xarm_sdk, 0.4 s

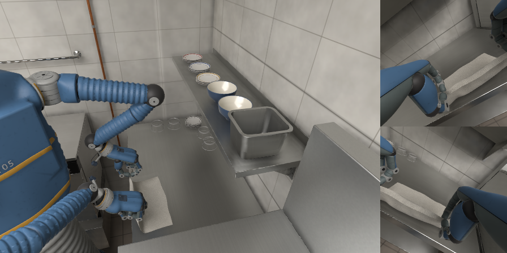R 420 289 964, 0 7 -100, 69 72 5, 0, tips 28 60 175, 34 83 177, 11 72 101, -18 69 90. L 214 484 957, 4 4 -100, -69 -72 -5, 0, tips 30 -60 176, 37 -85 178, 11 -72 101, -18 -69 90. Camera 1019 -175 2003, -42 70 -58, 86 52 0
right.set_servo_cartesian([420.5, 288.9, 964.2, 176.8, -2.8, 136.4])
right.set_gripper_position(0)
right.move_thumb(28.1, 60.4, 175.5)
right.move_index(34.1, 82.7, 176.9)
right.move_middle(11.0, 71.7, 101.3)
right.move_ring(-18.4, 69.0, 90.2)
left.set_servo_cartesian([214.4, 484.0, 957.2, -177.0, -0.2, -43.6])
left.set_gripper_position(0)
left.move_thumb(30.5, -60.1, 175.8)
left.move_index(36.6, -85.1, 177.5)
left.move_middle(11.1, -72.3, 101.1)
left.move_ring(-18.4, -69.1, 90.3)

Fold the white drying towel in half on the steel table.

right.set_servo_cartesian([469.5, 336.5, 936.0, 175.4, -8.1, 138.3])
right.move_thumb(31.5, 76.1, 168.1)
right.move_index(36.8, 69.1, 169.2)
right.move_middle(11.0, 71.2, 101.5)
right.move_ring(-18.4, 69.1, 90.2)
left.set_servo_cartesian([250.8, 520.1, 922.3, -176.2, 0.2, -42.5])
left.set_gripper_position(3)
left.move_thumb(32.3, -76.9, 168.1)
left.move_index(36.9, -70.3, 169.7)
left.move_middle(11.1, -72.4, 101.1)
left.move_ring(-18.4, -69.2, 90.3)
